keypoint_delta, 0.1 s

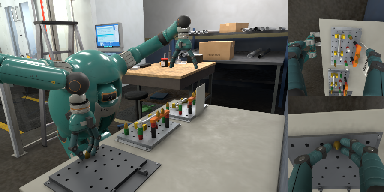R -208 361 609, 0 100 -1, 57 0 82, 19, tips 0 -18 146, 12 17 146, -12 18 147. L 217 164 1176, 0 100 0, 82 0 -58, 126, tips 0 75 145, 12 -74 147, -12 -74 147. Base. Camera 390, -1 27 96, 100 4 0

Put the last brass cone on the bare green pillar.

R500501500503500504498500496t500502500i500498500m500498500 L500500500 B500500500
